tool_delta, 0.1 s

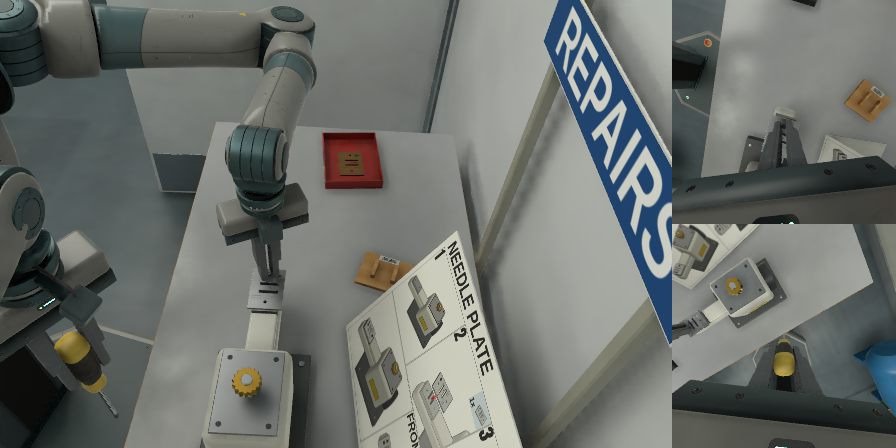R -260 578 285, 0 100 0, -65 0 -76, 29. L -81 745 547, 1 100 0, 92 -1 39, 8. Base. Camera 870, 3 75 66, 100 -4 0

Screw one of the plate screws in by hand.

R500500500500500500471 L500500500500500500507 B500500500
